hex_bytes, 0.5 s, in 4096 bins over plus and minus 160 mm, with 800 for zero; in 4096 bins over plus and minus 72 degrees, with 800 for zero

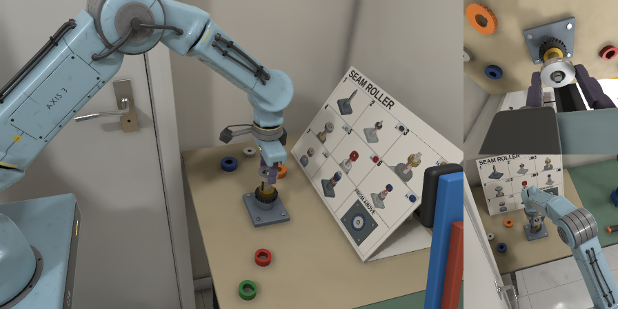R 79 543 692, 0 100 0, 24 0 -97, 48. Base. Camera 668, 0 60 80, 100 0 0

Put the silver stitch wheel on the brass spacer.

8037FB84B80080080077C800800800
